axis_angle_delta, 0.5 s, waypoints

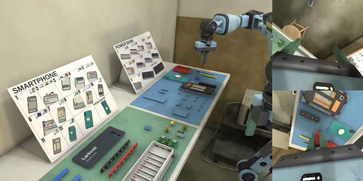R 349 -440 963, 0 0 -100, 96 27 0, 11. L 290 389 1041, 0 0 -100, -25 97 0, 110. Base. Camera 530 855 1418, 16 -87 -46, -98 -17 0

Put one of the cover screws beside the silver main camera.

right position: 1.4 -4.1 -0.1; rotation: -0.01 0.00 -1.00 34.9; gripper: 0.7
left position: 0.0 0.0 0.0
base: 0.0 0.0 0.0
